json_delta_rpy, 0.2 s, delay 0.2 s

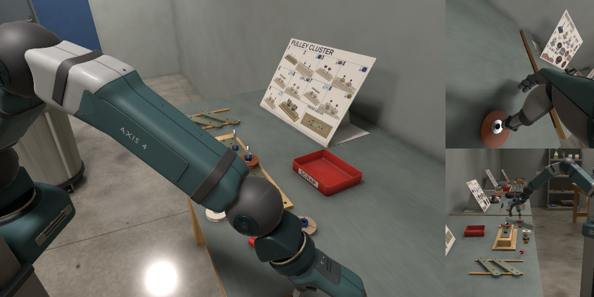R -45 -675 40, 0 0 -100, -18 -98 0, 78, tips 15 0 124, 21 93 126, 4 93 125. Base. Camera -323 -593 505, 84 20 -51, 19 -98 -7

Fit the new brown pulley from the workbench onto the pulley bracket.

{"arm": {"position": {"x": 3.3, "y": 15.9, "z": 1.3}}}
